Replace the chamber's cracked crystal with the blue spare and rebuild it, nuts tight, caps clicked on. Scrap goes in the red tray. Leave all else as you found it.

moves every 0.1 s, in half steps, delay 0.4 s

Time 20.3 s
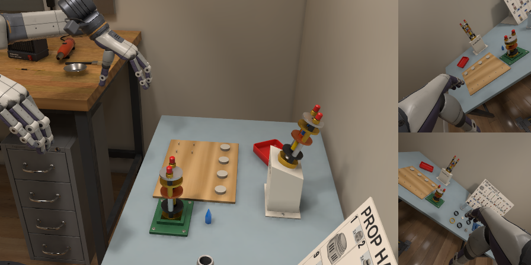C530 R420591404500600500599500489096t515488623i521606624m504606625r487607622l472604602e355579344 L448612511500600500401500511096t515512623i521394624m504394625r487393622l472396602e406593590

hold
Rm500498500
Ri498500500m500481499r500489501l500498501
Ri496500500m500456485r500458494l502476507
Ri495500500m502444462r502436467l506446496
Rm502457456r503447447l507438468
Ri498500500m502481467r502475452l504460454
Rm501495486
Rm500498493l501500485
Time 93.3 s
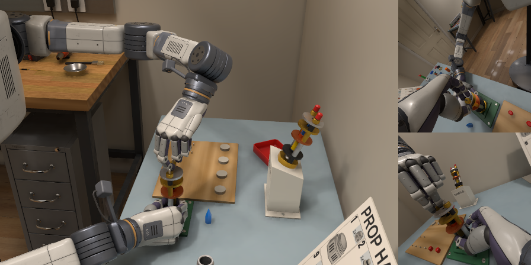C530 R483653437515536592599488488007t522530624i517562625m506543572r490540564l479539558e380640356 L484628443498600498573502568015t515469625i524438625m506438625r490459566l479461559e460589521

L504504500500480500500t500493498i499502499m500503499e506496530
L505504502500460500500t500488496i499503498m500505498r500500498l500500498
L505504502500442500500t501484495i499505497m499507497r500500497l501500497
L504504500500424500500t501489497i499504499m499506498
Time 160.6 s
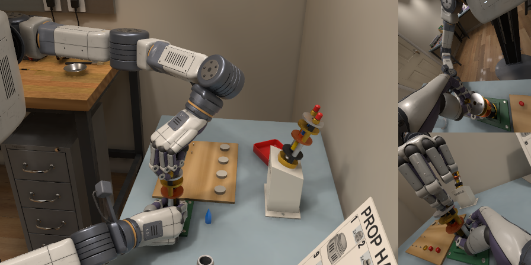C530 R483653437515536592599488489007t522531624i517563625m506543572r490540564l479539558e380639355 L482628434498600498588503548008t516467624i524443626m506443625r490460566l478461560e455587503

L504502500500420500500m500504499r500500497l501500497
L504502500500406500500t502492498r500500497e513490610
L503504501498398501500t502491498i499505498m500505498l500500498
L502504499498400501500t502490497i499506498r500500497l500500498e499444581
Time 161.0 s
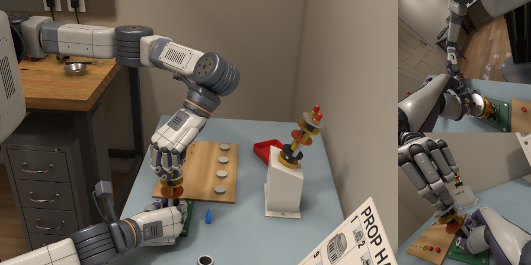C530 R483653437515536592599488489007t522531624i517563625m506543572r490540564l479539558e380639355 L482629434499600499576502565006t515464624i524443625m506443625r490460564l479461558e457587510

L502504499498406501500t502489496m499506497l500500498
L502502499498416501500r500499497l500499498e488412529
L504504498498420501500l500499498
L504504498500422500500r500499498
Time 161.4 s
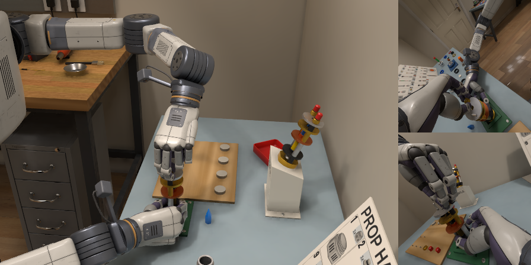C530 R483653437515536592599488489007t522531624i517563625m506543572r490540564l479539558e380639355 L482629434500600499513501599006t515464624i524444625m507443625r490460560l479461555e460582534

L504504498500422500500e493462481
L503504496501418502500m500505498r500499499l500499499e503508476
L504504498499406503500
L503502496500398500500
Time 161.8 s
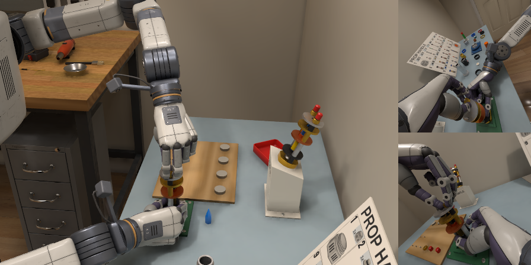C530 R483653437515536592599488489007t522531624i517563625m506543572r490540564l479539558e380639355 L482629434501600498458502591005t516464623i524443625m506444625r490459558l479460552e457565537

L504502495500396500500t501490497i498506497r499499499l500499499
L504504495500394500500
L504502495500394500500e495538406
L504502495501398502500e499580411
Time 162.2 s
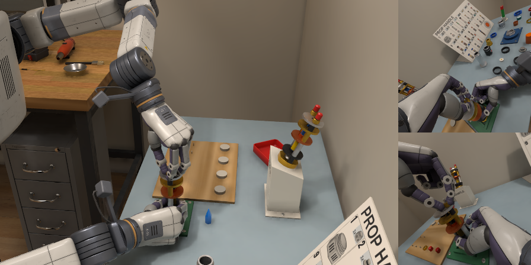C530 R483653437515536592599488489007t522531624i517563625m506543572r490540564l479539558e380639355 L482629434502600499414502551005t516463623i524443625m506443625r490458557l478459551e457564529

L504504498501410502500
L504504498501424502500
L503502496501442502500
L504504498501462502500
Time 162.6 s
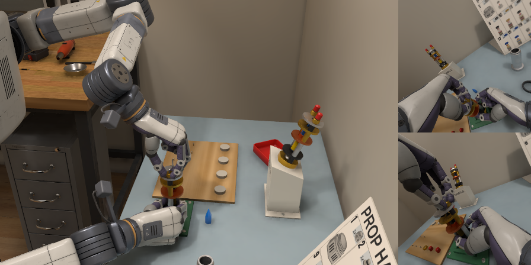C530 R483653437515536592599488488007t522531624i517563625m506543572r490540564l479539558e380639355 L482628434503600500402503483005t515464624i523444625m506444625r490457556l478458551e456570512

L504504498501482502500
L504504498501494502500
hold
hold
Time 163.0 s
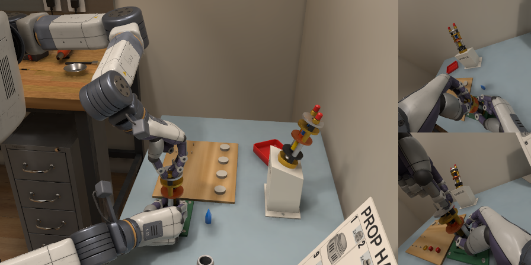C530 R483653437515536592599488489007t522531624i517563625m506543572r490540564l479539558e380639355 L482628433503600501417503444005t515464624i523444625m506443625r490457556l478458551e454576501

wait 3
L503504496
hold
hold
L504504498501502502500t503491498i499505499m500505498
L504502498501506502500t501496499i500502499m500502499
L504500498500520500500t500501500i500499500m500499500
L504500500500538500500t499503500i500498500m500497500
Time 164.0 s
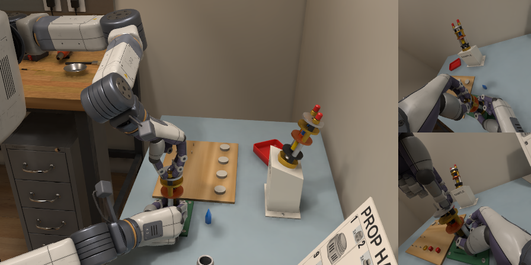C530 R483653437515536592599488489007t522531624i517563625m506543572r490540564l479539558e380639355 L482629433502600501419502442005t515464624i523443625m506443625r490457556l478458551e453576500

L505498502500560500500t499503500i500498500
L505498502501578502500
L503500501499594503500m500499500e524514591
L504502503498606501500
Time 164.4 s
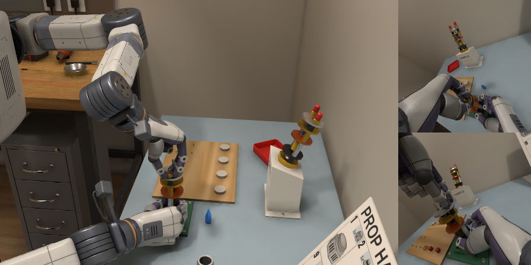C530 R483653437515536592599488489007t522531624i517563625m506543572r490540564l479539558e380639355 L482628433502600501412502453008t515465624i524441625m506441625r490457556l478458551e455575504

L505504502498612501500
L505502502500612500500
L505502502500610500500t500501500i500499500m500499500r500500503l500502503
L505504502498604501500
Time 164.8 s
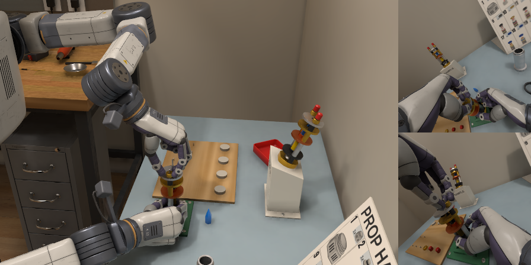C530 R483653437515536592599488488007t522531624i517563625m506543572r490540564l479539558e380639355 L482628434502600500401502513012t515467624i524440625m506440625r490457556l478458551e459577521

L507504501499598503500m500499500r500500503l501501503
L509504500499594503500t500501500i500499500r500500503l501501504
L508504498498592501500r500502505l501501504
L508504498500592500500r500502505l501501504
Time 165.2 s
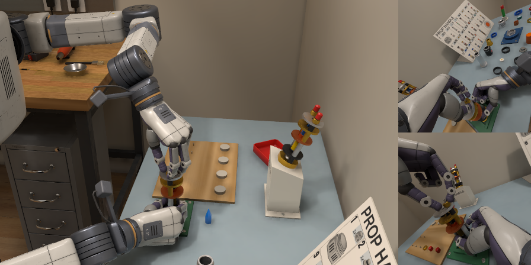C530 R483653437515536592599488488007t522531624i517563625m506543572r490540564l479539558e380639355 L482628434502600499436502577013t515467624i524439625m506439625r490458558l478460553e460582537

L506504499500594500500m501499500
L506504499500602500500r500500502l500500502e500518430
L505504497500608500500i500499500r500500502
L504502495500604500500l500500501e490482393
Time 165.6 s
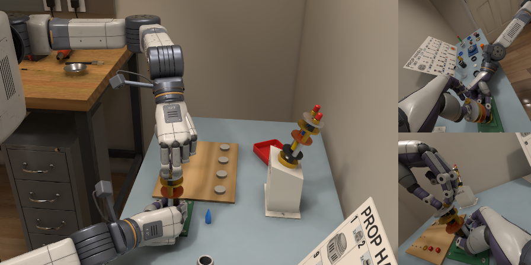C530 R483653437515536592599488488007t522531624i517563625m506543572r490540564l479539558e380639355 L482628434501600498494502600015t515468624i524438625m506438625r490459563l479461557e460590537

L503506496501598502500t500497500i500504500m500505500e482464386
Re497510508 L506506499500576500500i500504500
L506506499500556500500t500496500i500504500m500505500
L506506499500532500500t500501500i500504500m500505500
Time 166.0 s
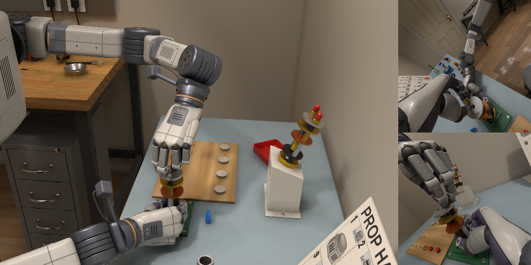C530 R483653437515536592599488488007t522531624i517563625m506543572r490540564l479539558e380639355 L482628434499600498553502585015t515468624i524438625m507438625r490460565l478461559e460592526

Li500504500m499500500
L506506499502490499500i500504500m500499500
L505506502502472499500t500497500i499501500m500502499e516502548
L505504502500452500500t501492499i499502499m500505499r500500498l501500499
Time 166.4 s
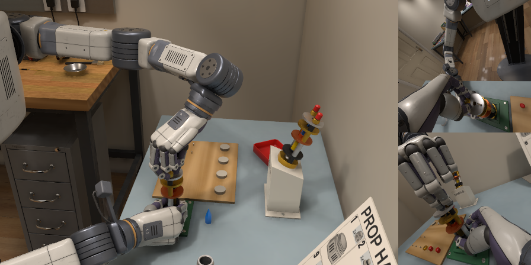C530 R483653437515536592599488488007t522531624i517563625m506543572r490540564l479539558e380640356 L482628434498600498587503549009t515466624i524442625m507442626r490460566l478461559e455587504

L505504502500436500500t501489497i499504498m499507498r500500497l501500497
L505504502500418500500t501489497i499505498m499507497e520500606
L504504500498404501500t501489496r500500497
L503502501498396501500i498506498r500500497l501499498
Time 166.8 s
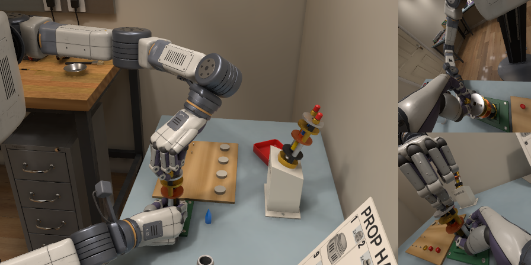C530 R483653437515536592599488488007t522531624i517563625m506543572r490540564l479539558e380640356 L482628434499600499579501562008t515466624i524444626m507443626r490460566l479461559e458587511

L503502501498398501500l501499498e499444581
L502502499498404501500r500500497l500500498
L504502498497412499500l500500498e489414530
L504502498498418501500t501491497m500507497r500499497l500500498
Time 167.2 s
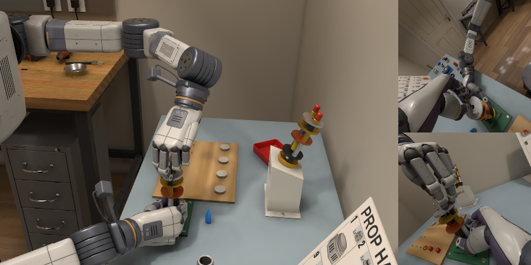C530 R483653437515536592599488488007t522531624i517563625m506543572r490540564l479539558e380640356 L482629434500600499529501596005t515464624i524444625m506444625r490460562l479461556e460586531

L502502499500422500500
L502504499500422500500t500493498i499504498m500505497r500499498l500499498e495474482
L502504499500418500500r500499498e504514473
L504504498498406501500t500492498i499505498m500506497
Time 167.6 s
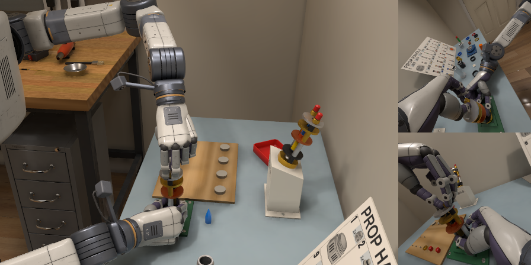C530 R483653437515536592599488488007t522531624i517563625m506543572r490540564l479539558e380640356 L482629434501600498475502597005t515464624i523444625m506444625r490460559l479460554e459574538

L504502498500398500500t501491497r500499499l500499499
R498526501 L503502496500394500500t501490497i499506498m500507497r499499499
L503502496500394500500t501492497i499505498m500506497
L504502495500394500500t501490497i499506498m499507497e493542403
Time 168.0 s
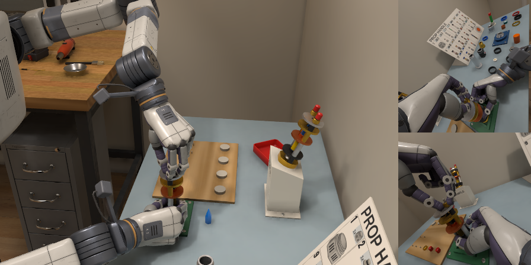C530 R483653437515536592599488488008t522530624i517562625m506543572r490540564l479539558e380640356 L482629434502600499422502563006t514464624i523443625m506444625r490458557l478459552e458568533

L503502496501402502500i499505498r500499500
L504504498499412503500
L503502496501430502500
L503502496501448502500t501492498i499504499m500505498
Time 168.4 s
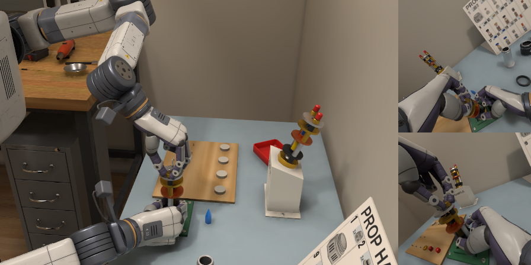C530 R483653437515536592599488488007t522531624i517563625m506543572r490540564l479539558e380640356 L482628434503600500400503495006t514465624i524444625m506444625r489458556l478458551e457568515

L504504498501466502500
L502504499t501491497m500507497
Lt501490497i499505498
hold
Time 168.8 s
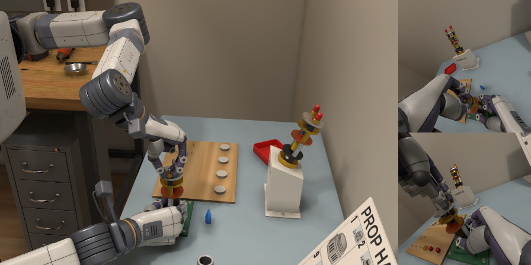C530 R483653437515536592599488488007t522531624i517563625m506543572r490540564l479539558e380640356 L482628434502600501415502447005t514464624i524444625m506444625r490457556l478458551e454574502

Lt501492497m500506497
Lt501493498i499504499m500505498
L504502498500502500500t500498499i500501499m500502499
L504502498500506500500t500501500i500499500m500499500
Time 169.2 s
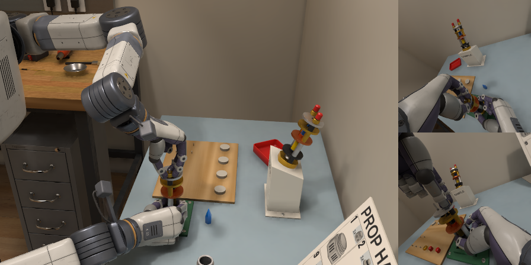C530 R483653437515536592599488488007t522531624i517563625m506543572r490540564l479539558e380640356 L482629434502600502419502442005t514464624i524444625m506444625r490457556l478458551e453575500

L504500498500520500500t500503500i500497500m500497500
L504498500500538500500t500504500i500497500m500497500
L504498500498560501500t500503500
L505500502498580501500t500501500e524502578
L505500502501596502500i500499500e526518595
L505502502500606500500t500499500
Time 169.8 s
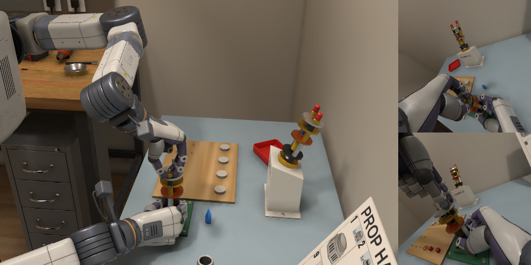C530 R483653437515536592599488488007t522531624i517563625m506543572r490540564l479539558e380640356 L482628433502600502414503449010t514466624i524441625m506441626r490457556l478458551e454574504

L505502502500610500500i500498500m500498499r500500503l500501501
L505504502498610501500t500500501r500502506l501502505e509520592
L505502502499606503500t500501501m500498500r500501504l500501504
L505504502499602503500r500502506l500501503
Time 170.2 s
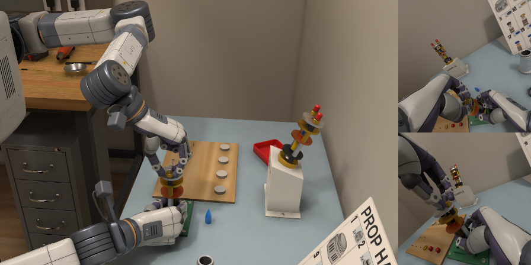C530 R483653437515536592599488488007t522531624i517563625m506543572r490540564l479539558e380640356 L482628434502600501400502494013t514468624i524440625m506440626r490457556l478458551e458575516

L507504501498598501500t501501500i499500500l501502503
L509502500498594501500r500502503l501502503
L508502498498590501500r500500502
L506504499500592500500r500500502
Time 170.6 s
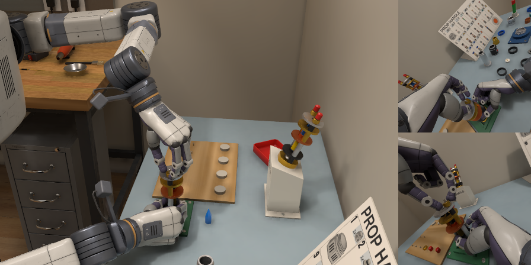C530 R483653437515536592599488488007t522531624i517563625m506543572r490540564l479539558e380640356 L482628434502600499429502570015t514468625i524438625m506438625r490458561l478460555e460580536

L506504499500592500500l500499501
L506504499500600500500e500526433
L505504497500608500500l500499501e496506408
L504504495500606500500e491486390
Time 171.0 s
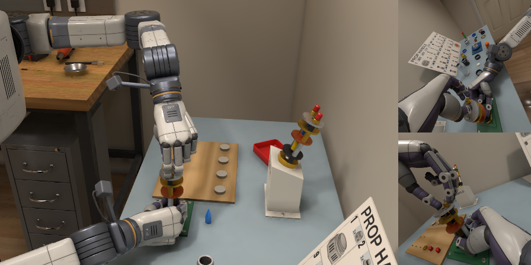C530 R483653437515536592599488488007t522531624i517563625m506543572r490540564l479539558e380640356 L482627434501600498485502599016t515469624i523438625m506437625r490460565l479462558e460588537

L504506495500598500500t500496500i500502500m500504500e484466385
L505506497500578500500t500495500i500504500m500505500
L506504499500558500500t500495500m500505500
L505506502502534499500i500504500m500505500
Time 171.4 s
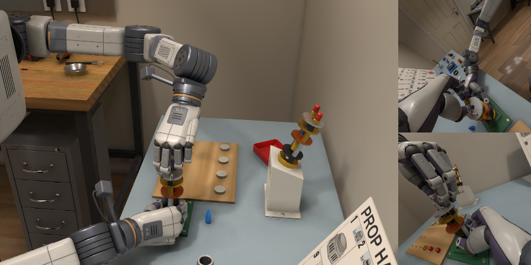C530 R483653437515536592599488488007t522531624i517563625m506543572r490540564l479539558e380639356 L483628434499600498552502586016t515469624i523438625m506437625r490460566l478461559e459591521

Lt500501500i500504500m500505500
L506506499502492499500i500502500m500503499
L506504499500474500500t500494498r500500499e515502542
L507504501500454500500t501487496i499502498m500503497r500500497l501500498
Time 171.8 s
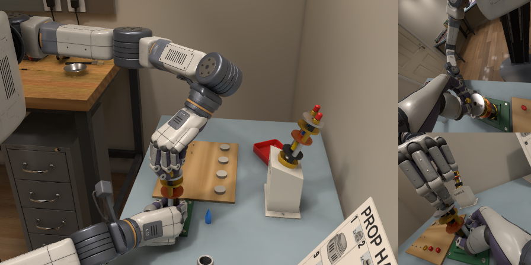C530 R483653437515536592599488488007t522531624i517563625m506543572r490540564l479539558e380639356 L482628434498600498586503550009t515466625i523441625m506442626r490460566l478461559e455587504

L506504504500438500500t501484495i499505498m500504497
L504504503500420500500t501488497i499505498r500500497l501499497e521500608
L503502501500406500500t501492497m500504498r500500497
L502502499498400501500t501491497m500505498l501500498e505468603
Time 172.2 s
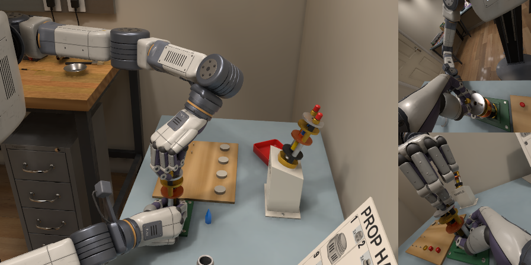C530 R483653437515536592599488488007t522531624i517563625m506543572r490540564l479539558e380639356 L483628434499600499582502557007t515465624i524442626m506444625r490460566l478461559e457587510

L502502499498400501500t501489497i498506498m500506498r500500497l500500498
L502502499498404501500l500500498e493426557
L504502498498414501500r500500497l500500498
L504504498498420501500t501488496i499506498r500499497l500499498e485410505
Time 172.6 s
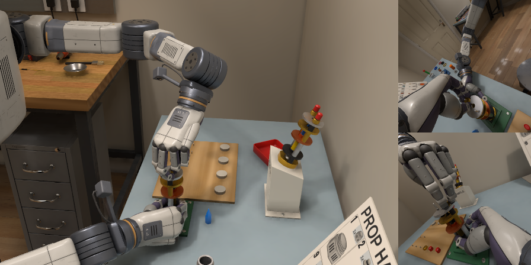C530 R483653437515536592599488488007t522531624i517563625m506543572r490540564l479539558e380640355 L483628434500600499539501592006t515463624i524442625m506444625r490460562l479460556e460585530

L503504496498422501500l500499498e485426488
L503504496501422502500e492462479
L503504496501418502500r500499498l500499499e503510476
L503504496500408500500
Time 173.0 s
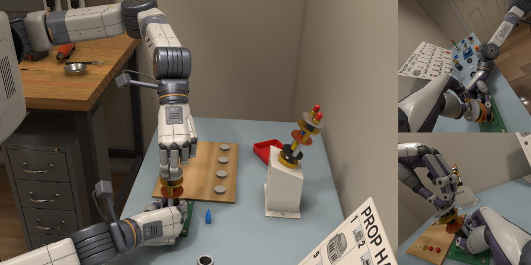C530 R483653437515536592599488488007t522531624i517563625m506543572r490540564l479539558e380639356 L482628434501600498477502597006t515464625i523442625m506444625r490460559l479460553e458570538

L503504496498398501500
L504504495500396500500t502488496r499498499
L504504495500396500500
L505502493500394500500e493534403
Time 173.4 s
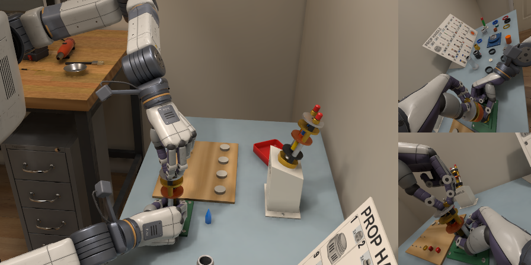C530 R483653437515536592599488488007t522531624i517563625m506543572r490540564l479539558e380639355 L482628434501600499430502571005t515463624i524442625m506444625r490459557l478459552e458566533

L506502495501398502500e498574411
L504504495502408504500e493574416
L504504498501426502500
L503504496501444502500
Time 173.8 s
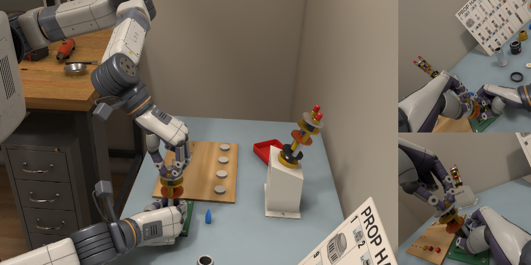C530 R483653437515536592599488488007t522531624i517563625m506543572r490540564l479539558e380639355 L482628434503600499400503509005t515464624i523442625m506444625r490457556l478458551e456566517

L504504498501460502500e485498463
hold
L504504498501492502500
hold
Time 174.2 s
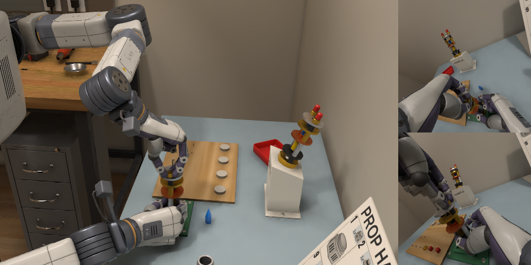C530 R483653437515536592599488488007t522531624i517563625m506543572r490540564l479539558e380639355 L482628434503600500412503453005t515464624i523443625m506444625r489457556l478458551e454576503

Lt504487496
Lt503489497i499504499
L505504497502502504500t501495499i500502500m500502499
L505504497500504504500t499501500i500499500m500499500
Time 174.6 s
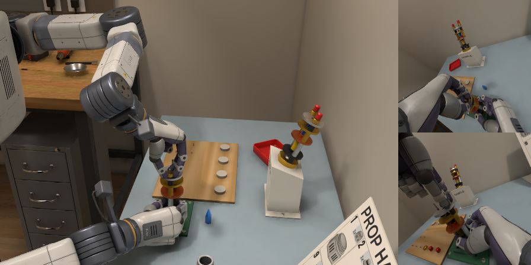C530 R483653437515536592599488488007t522531624i517563625m506543572r490540564l479539558e380639355 L482628434503600501419503442005t515464624i523443625m506444625r489457556l478458551e453575501

L504502498500516504500t499503500i500497500m500497500
L503500501500534504500t500504500i500495500m500495500
L503500501501556502500
L501500502501576502500i500499500
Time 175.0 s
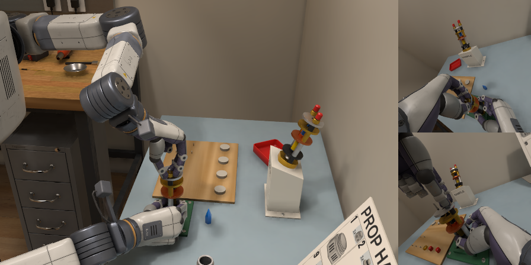C530 R483653437515536592599488488007t522531624i517563625m506543572r490540564l479539558e380639355 L482628434503600501418503442006t515465625i524442625m506444625r489457556l478458551e453575501

L501502502501592502500m500498500r500501502l500501502e525516588
L504502503501604502500r500502506l500501503
L505504502499610503500r500501504
L505502502498612501500i500499500r500501502l501502503e510518598
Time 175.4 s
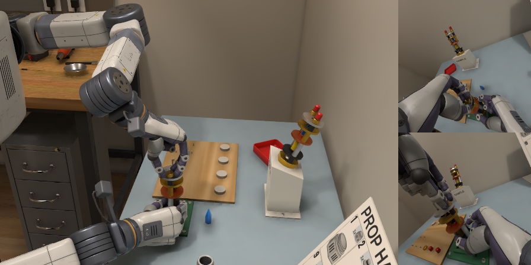C530 R483653437515536592599488488007t522531624i517563625m506543572r490540564l479539558e380639355 L482628434502600501406503467015t514468625i524438625m506439625r489457556l478458551e456573510

L505502502498610501500r501502504l501502503
L505502502500604500500l501500502
L507504501499598503500l500500502
L507502501499594503500r500500502l500500502
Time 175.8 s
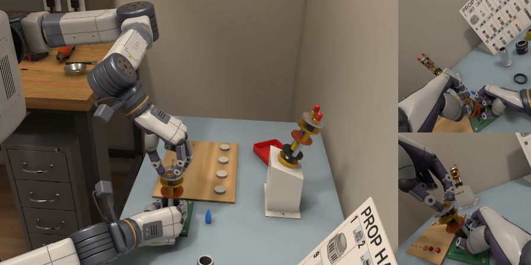C530 R483653437515536592599488488007t522531624i517563625m506543572r490540564l479539558e380639355 L482628434502600500407502537016t515469625i523439625m506438625r490458560l478459554e460578529

L506504499499590503500l500501502
L506502499500592500500l500500502
L506504499500594500500r500499501
L508504498500600500500
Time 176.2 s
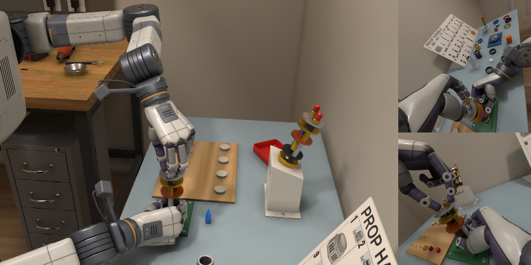C530 R483653437515536592599488488007t522531624i517563625m506543572r490540564l479539558e380639355 L482628434501600499454501589016t515469625i524438625m506437625r491461564l478461557e460584539

L505504497500606500500e498508411
L504504495500606500500l501500500
L505504497500598500500t500496500i500502500m500503500e486470388
L504508498501580502500t500494500i500505500m500505500e481464397
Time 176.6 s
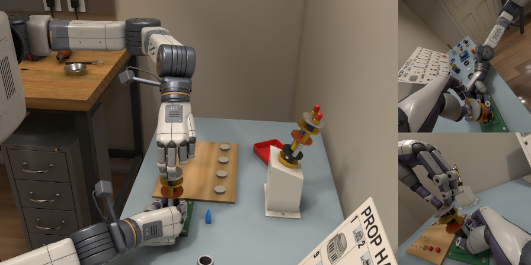C530 R483653437515536592599488488007t522531624i517563625m506543572r490540564l479539558e380639355 L482627435500600499515501599016t515469625i524438625m506437625r490460565l478461559e460592532

L506506499500562500500t500494500m500505500e476462413
L506506499500536500500t500498500i500505500m500505500
Lt500499499i500505500m500501500
L504506500502494499500i500505500
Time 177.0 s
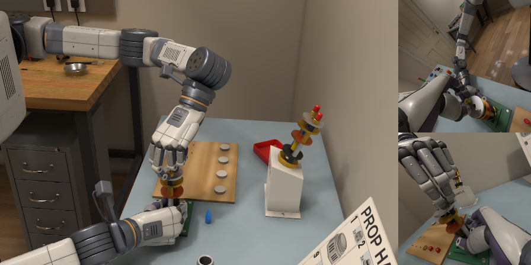C530 R483653437515536592599488488007t522531624i517563625m506543572r490540564l479539558e380639355 L482628434499600498575502566014t515467625i524438625m506439625r491460566l479461559e458588511

L505504502500476500500t500495499i500501500m500502499
L505504502500456500500t500489498i499502499m500505498r499500499l500500499
L505504502500438500500t501485496i499503498m499507497r499500497l500500497
L504504500500422500500t502484495i499506497m499509496
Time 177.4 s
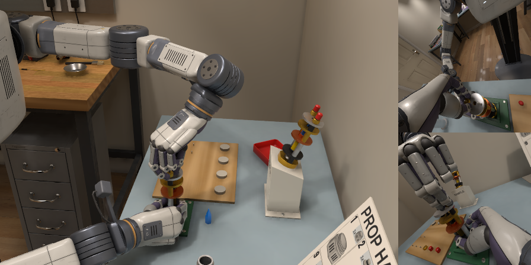C530 R483653437515536592599488488007t522531624i517563625m506543572r490540564l479539558e380639355 L482628434499600499588502548008t515466625i524444626m506442626r491459566l479461559e456585505

L504504500498408501500t502486495r500500497
L503504501498402501500r500500497l501499498e507476597
L502502499498402501500i498506498l501499498
L502502499498406501500r500500497l501499498
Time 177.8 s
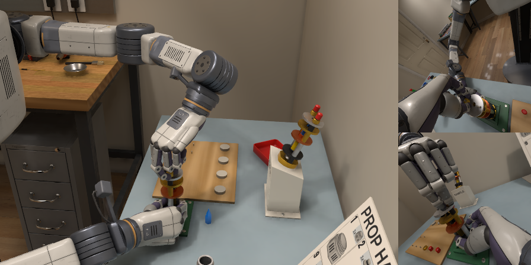C530 R483653437515536592599488488007t522531624i517563625m506543572r490540564l479539558e380639355 L482628434500600499567501574005t515464625i524444626m506442626r490460564l479461558e459587521

L504502498498414501500r500499497l500500498e491428531
L504502498498418501500
L504504498501420502500t501489496m500507497r500499497l500500498
L504504498501418502500t501491498i499506498m500506498l500499498e494466483
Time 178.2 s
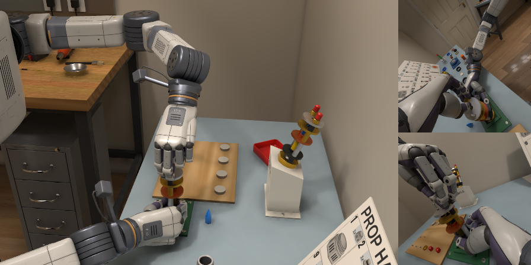C530 R483653437515536592599488488007t522531624i517563625m506543572r490540564l479539558e380639355 L482628434501600499508501600005t515463624i524444625m506442626r490460561l479460555e460580537

L504504498501414502500r500499498e503510476
L504504498498406501500t501490497i498506498m500507497l500499499
L504504498500398500500t501488496i498507497m500508496r500499499l500499499
L503504496500394500500t501487495r500499499
